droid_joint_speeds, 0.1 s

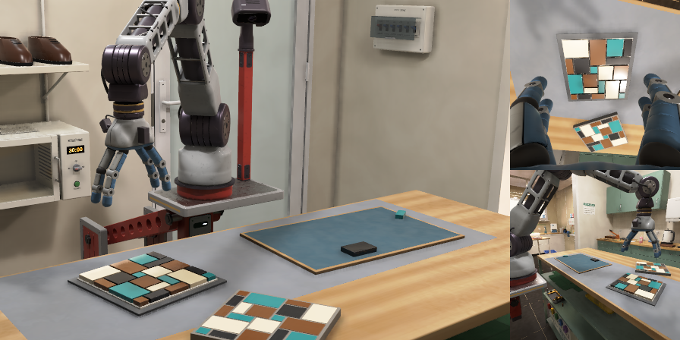R joints 47 32 82 1 67 -149, 705 -449 193, 0 2 -100, -19 98 2, 126, tips 18 -74 147, 18 74 147, -18 74 146, -18 -74 147. Torso joints 405. Camera 1945 -1087 570, -77 59 -23, 60 80 2

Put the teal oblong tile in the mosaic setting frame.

[0.01, -0.18, 0.18, -0.02, -0.05, 0.00, 0.00, 0.000, 0.000, 0.000, 0.000, 0.000, 0.000, 0.000, 0.000, 0.000, 0.000, 0.000, 0.000, 0.000]
